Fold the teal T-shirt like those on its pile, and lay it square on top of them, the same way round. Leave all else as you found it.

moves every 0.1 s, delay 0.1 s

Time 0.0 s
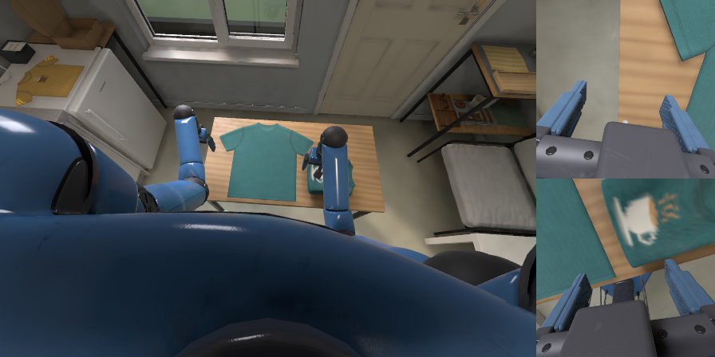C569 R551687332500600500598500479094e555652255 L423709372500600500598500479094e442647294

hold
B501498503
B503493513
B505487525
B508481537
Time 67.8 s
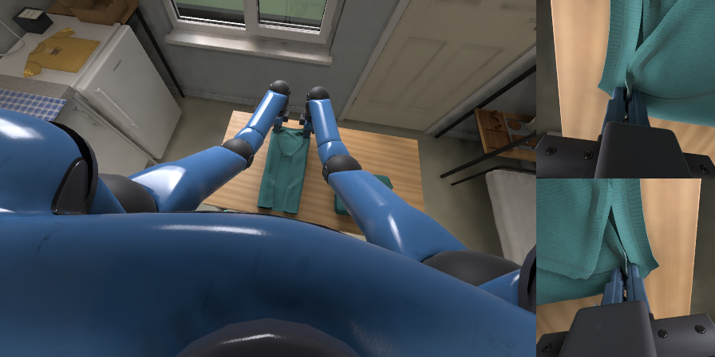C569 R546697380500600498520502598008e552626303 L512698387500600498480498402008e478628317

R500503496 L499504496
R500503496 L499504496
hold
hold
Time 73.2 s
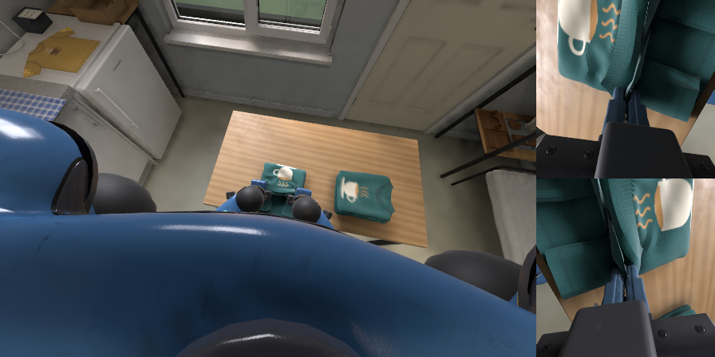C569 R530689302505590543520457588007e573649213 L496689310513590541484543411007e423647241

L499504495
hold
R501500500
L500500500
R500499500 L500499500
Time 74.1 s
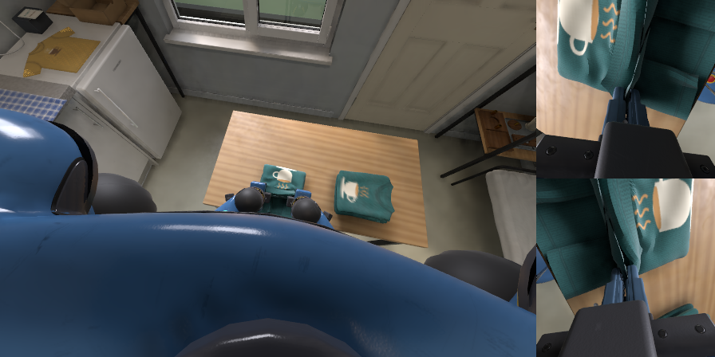C569 R530687301505591542520458589007e574649213 L495688308514591540484541410007e422647240

R501487501 L500488500
R500488501499500500500 L500488500499500500500
R500488499498500500500 L499488498498500500500
R499488497497500500500 L499488496497500501500
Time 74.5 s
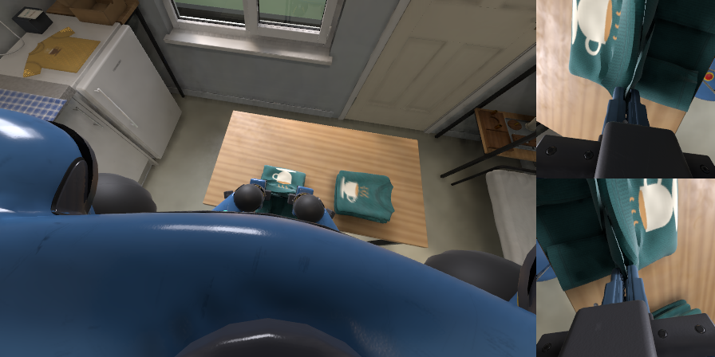C569 R530682301504591541520460589007e572649214 L495682308513591538484540410007e423647241

R499488495496500500500 L498488493496500501500
R499489494496500501500 L498489492496500501500
R499494493497500501500 L498493492497500501500
R499499493498500500500 L499498492497500501500
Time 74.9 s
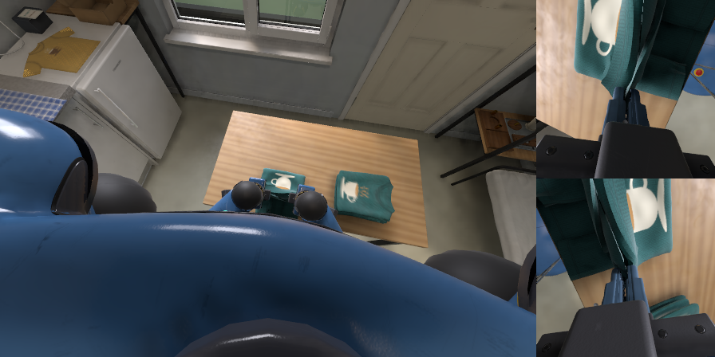C569 R530677299503593536521465591007e570650216 L495678305512594533483535408007e425648242

R499504493498500500500 L498504492
R499509494498500500500 L498509492498500500500
R499512494498500501500 L498512493498500500500
R499512495498500501500 L499512495498500501500
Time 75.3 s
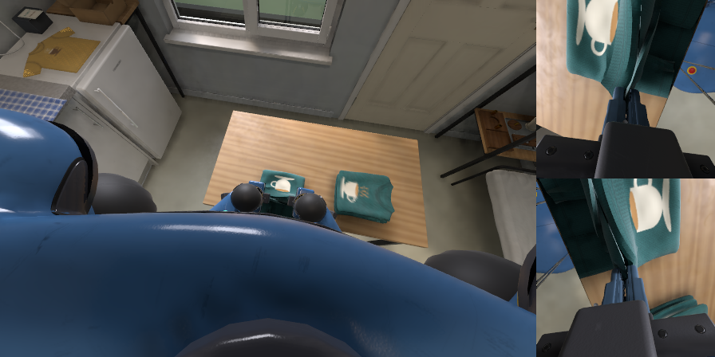C569 R529680296502594533520467592007e571650216 L494680301512595530483532407007e423648242

R500512496498500500500 L500512495
R499511497498500500500 L500511496498500500500
R499512497 L499511496
R499512497499500500500 L499512497499500500500
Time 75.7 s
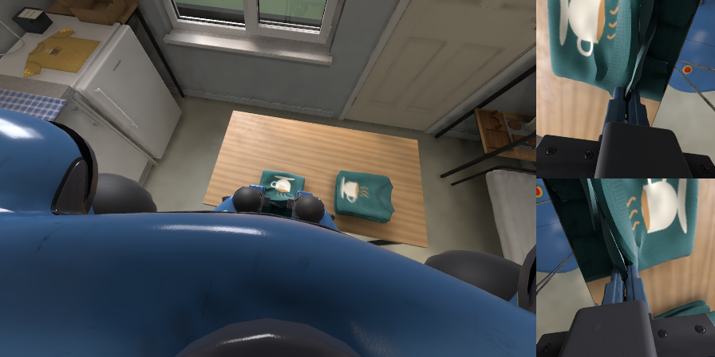C569 R529685295502595530521470593007e572649214 L494685300511595528483529406007e422647241

R500513498498499500500 L499514498499500501500
R500512498 L499513498498500501500
R500507499 L500508499
R501503500 L500503500
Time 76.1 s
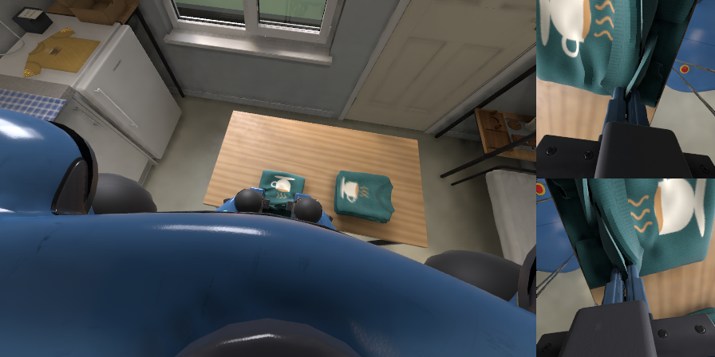C569 R529690294502596528520472594007e573649213 L494691299510596526483527405007e421647241

hold
R500500500
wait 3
R500500500500500501507 L500500500500500500507
hold
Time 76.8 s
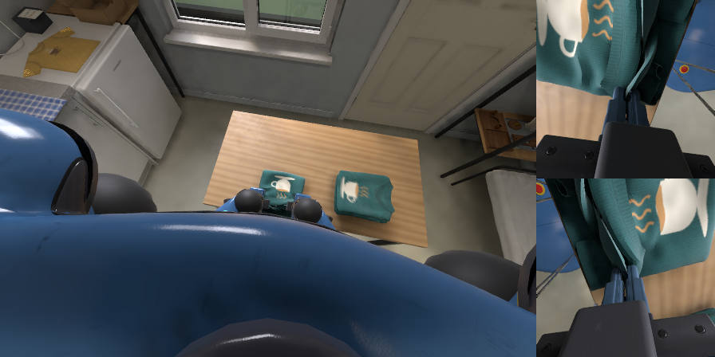C569 R529691294502596528520472594007e573649213 L494691299510596526483527405007e421646241

hold
hold
hold
hold
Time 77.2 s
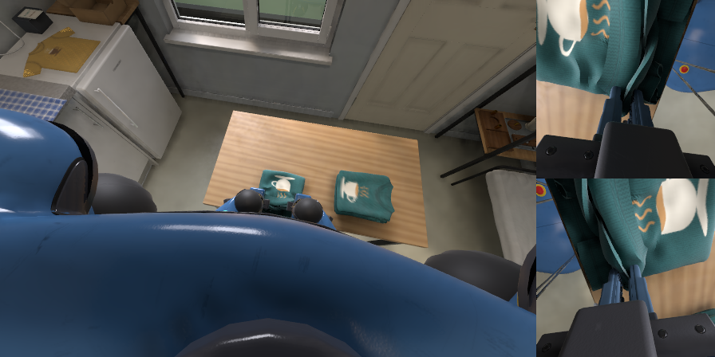C569 R529691294501596528520472594013e573649213 L494691299510596526483527405014e421646241

hold
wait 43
R500500500497500500505 L500500500498501500505
R500502499493500501500 L500502499493501501500
R499503498489500502510 L500503498489500502511
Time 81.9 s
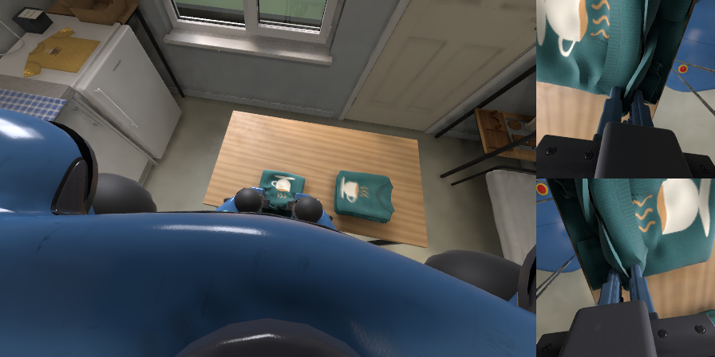C569 R529691294500597525520475595014e572649213 L494691299510597523482524405014e422647241

R499503497488500502500 L500503497488500502500
R499503496488499502513 L499503495488501503516
R499502494488499503500 L499502495488501503500
R499501493489500502500 L499501494490501502500
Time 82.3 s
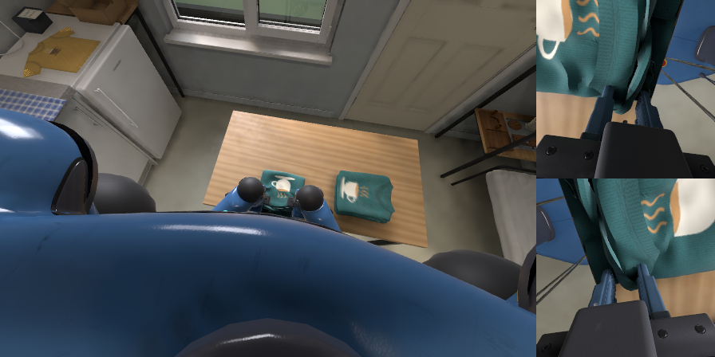C569 R528692292497600508520493598030e567651217 L493693297506600505480506402030e429649241

R498500493492500501500 L499501493492500501500
R498500492495499501504 L499500492494500501504
R499500490496500501500 L498500490496500501500
R499501489496500501500 L498500489496501501500
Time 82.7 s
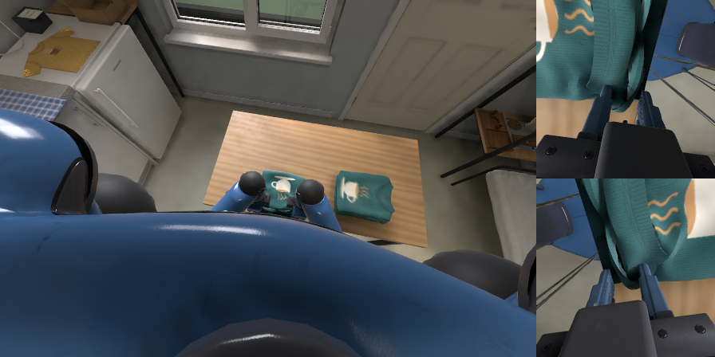C569 R528692289495600498519503598034e564652220 L493693294505600495480496402034e433650243

R498501488495500501500 L497500488495501501500
R497501487496500501500 L497501488496500501500
R497501485 L497501487
R497500483500500500505 L497500486500500500505
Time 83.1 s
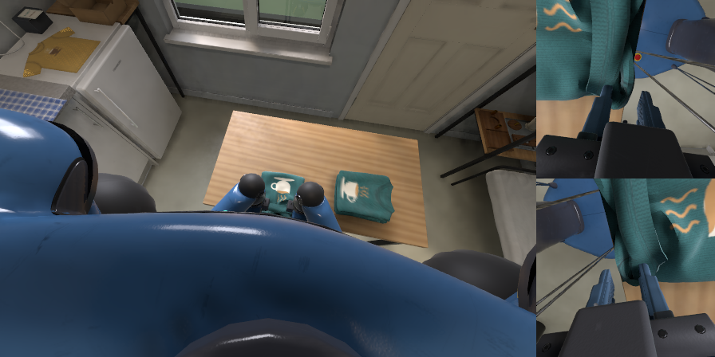C569 R527693283493599491519510598034e565651219 L492693288503599488480489403034e432650242

R496500481 L497500485500500500500
R496500482 L497500486
R497500486 L497500489
R498499492500500500505 L499499493501500500500
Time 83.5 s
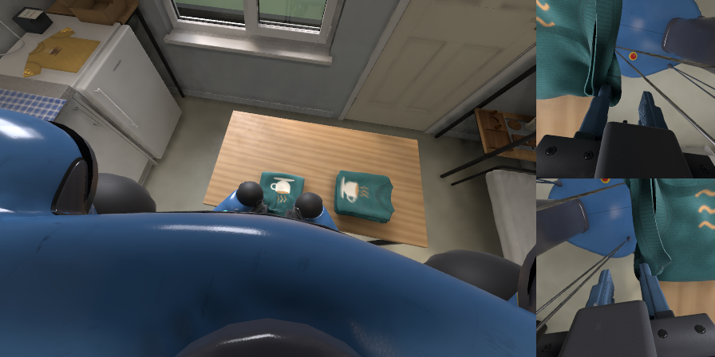C569 R525693276494599492519510598039e570650215 L490693282503599489480489403039e427648241

R499498497502500499497 L500497498503500499497
R500496499505500499500 L500495500505500499500
R500494500506500499500 L500493501505500499500
R500491501506500499507 L500491501505500499500
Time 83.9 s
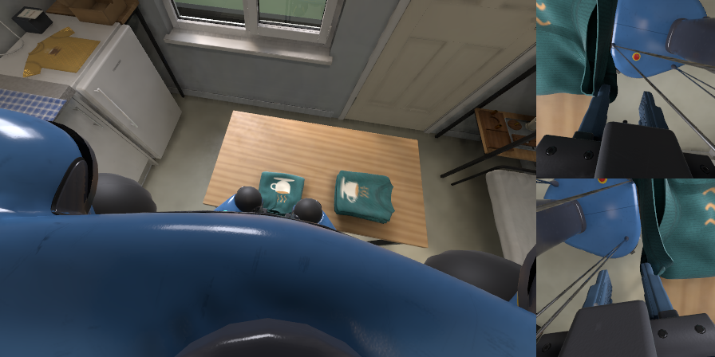C569 R525692274495600495519506598039e573649213 L490692281504600493480494402039e423647240

R500489501505500499500 L500488501506499498500
R501487502505501499500 L500487502506499499500
R501485504505500499500 L501486503505500499500
R501488504504500499500 L501489503504500499500
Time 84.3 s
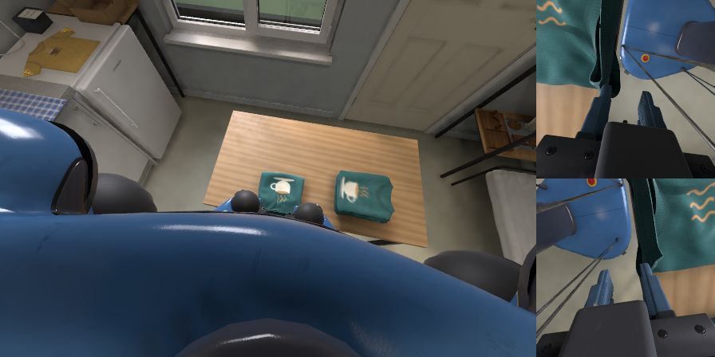C569 R525686275496600505520496598036e576648213 L490686282506600503480504402036e419646241

R500494502 L500495501
R500499500501500500500 L500498500
R500500500
hold
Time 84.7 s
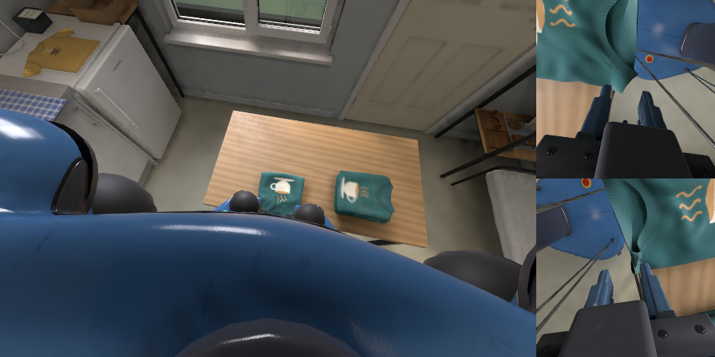C569 R525684275497600508520493598036e577648213 L490684282507600505481506402036e418646242

hold
hold
hold
hold
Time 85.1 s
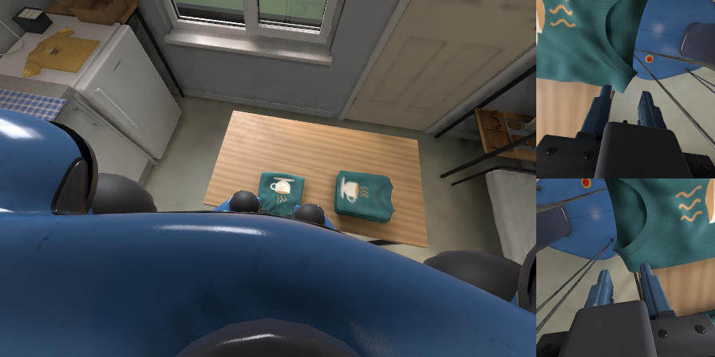C569 R525684276497600508520493598036e577648213 L490684282507600505481506402036e418646242

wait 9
R502500515501500500500 L504500514501500500500
R504501529 L507501528502500500500
R505502532501500500500 L508502532
R506503530502500499500 L508503530501500500500
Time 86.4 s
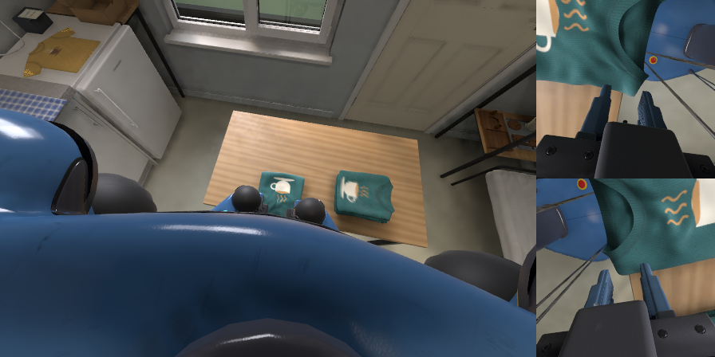C569 R526684282497600509520492598036e572650215 L492684289507600506480508402036e424648242

R506503526 L507503526502500500500
R504503523 L505503523
R503505520500500500500 L504505521500500500500
R503508519498500500500 L504508519497500500500
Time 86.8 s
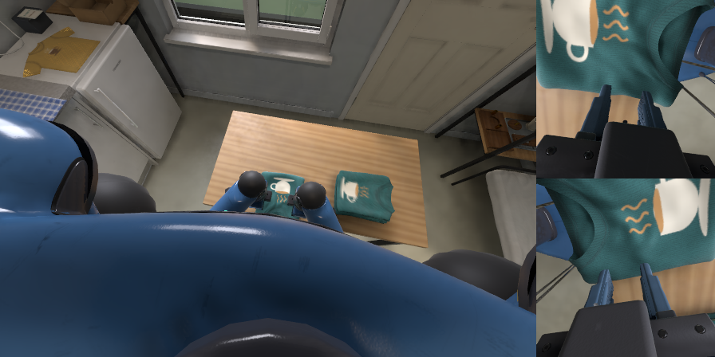C569 R528686294497599510520491598036e565652220 L495686300507599508481509402036e434651244

R503510516496500501500 L503511515496500501500
R502512512496500501500 L503513512496500501500
R501514507496500500500 L502514507497500501500
R501514502497500499500 L500514502498500502500
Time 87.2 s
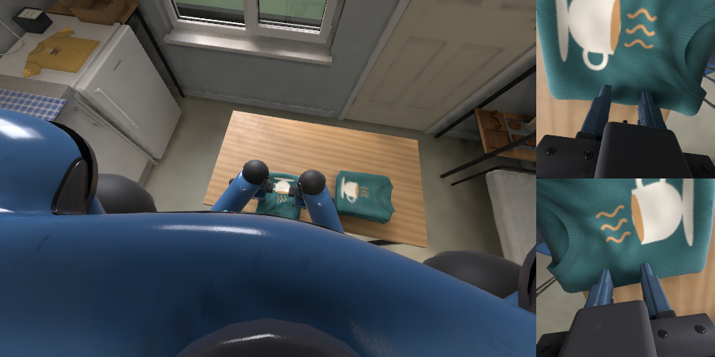C569 R529690300496600505520496598036e561653226 L496691307506600502480503402036e441652248

R500512499498500499500 L500512499498500502500
R500510499498500499500 L500510499499500502500
R500507500499500499500 L500507500
L500504500
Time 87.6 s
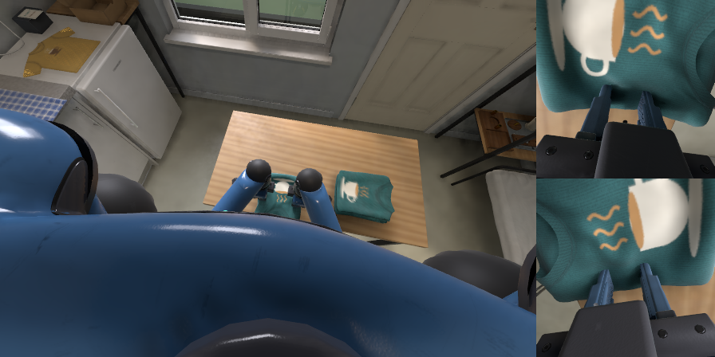C569 R530696301498600501520500598036e560653228 L496696308503600500480500402036e442653250

R500502498 L499503498499500500500
R499502496 L499503496
R498502493 L498503494
R498502490 L497503491
